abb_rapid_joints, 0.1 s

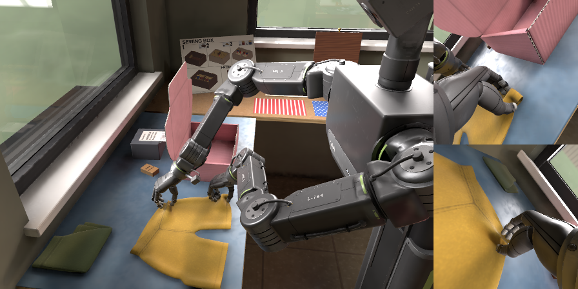R joints 80 43 -118 90 -144 35 -106, 572 -199 14, 0 0 -100, 98 19 0, 21, tips 12 23 105, 17 58 105, 3 55 105, -10 52 102, -23 56 92. L joints 54 -12 -97 78 20 -70 72, 392 -228 14, 0 0 -100, -87 49 0, 25, tips 12 -16 105, 18 -52 105, 4 -55 105, -10 -52 102, -23 -56 92. Torso joints 724. Base. Camera 422 642 753, -1 -85 -52, -100 2 -1
T_ROB_R: MoveAbsJ [80.1,42.5,-117.9,89.9,-143.6,34.5,-105.9], vmax, fine, tool0;
T_ROB_R: g_MoveTo 21.2;
T_ROB_R: Set_thumb [12.3,22.7,104.6];
T_ROB_R: Set_index [17.3,57.6,105.4];
T_ROB_R: Set_middle [3.3,55.4,105.0];
T_ROB_R: Set_ring [-10.4,52.2,102.4];
T_ROB_R: Set_little [-23.2,56.1,92.0];
T_ROB_L: MoveAbsJ [53.7,-11.8,-96.8,77.5,19.8,-70.0,72.2], vmax, fine, tool0;
T_ROB_L: g_MoveTo 24.7;
T_ROB_L: Set_thumb [12.3,-16.5,104.7];
T_ROB_L: Set_index [17.6,-52.5,105.4];
T_ROB_L: Set_middle [3.7,-55.1,105.0];
T_ROB_L: Set_ring [-10.4,-52.1,102.3];
T_ROB_L: Set_little [-23.2,-55.7,91.9];
Set_torso [724.0];
Set_base [0.0,0.0,0.0];

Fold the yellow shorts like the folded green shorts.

T_ROB_R: MoveAbsJ [79.9,42.5,-118.0,89.7,-143.5,34.4,-106.0], vmax, fine, tool0;
T_ROB_R: g_MoveTo 12.1;
T_ROB_R: Set_thumb [12.3,27.7,104.6];
T_ROB_R: Set_index [17.3,52.6,105.4];
T_ROB_R: Set_middle [3.3,50.4,105.0];
T_ROB_R: Set_ring [-10.4,46.2,102.4];
T_ROB_R: Set_little [-23.2,50.1,92.0];
T_ROB_L: MoveAbsJ [53.6,-11.7,-96.9,77.0,19.6,-69.5,72.2], vmax, fine, tool0;
T_ROB_L: g_MoveTo 14.5;
T_ROB_L: Set_thumb [12.3,-22.5,104.7];
T_ROB_L: Set_index [17.6,-47.5,105.4];
T_ROB_L: Set_middle [3.7,-50.1,105.0];
T_ROB_L: Set_ring [-10.4,-47.1,102.3];
T_ROB_L: Set_little [-23.2,-49.8,91.9];
Set_base [0.1,0.1,0.0];
